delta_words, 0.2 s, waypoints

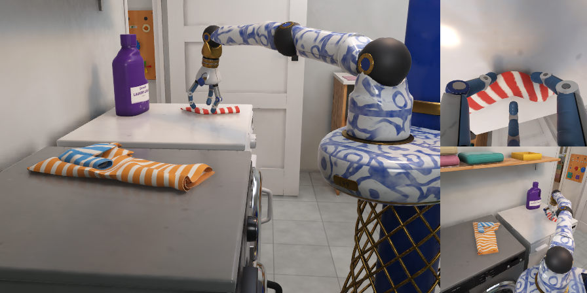R -57 296 1558, -13 97 18, -69 -22 69, 67, tips 0 -41 147, 36 21 147, -36 21 147. Camera 1181, 0 28 96, 100 1 0

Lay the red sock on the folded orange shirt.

R right 1 down 10 away 3 tipaway 0 close 8t500505500i496498500m504498500
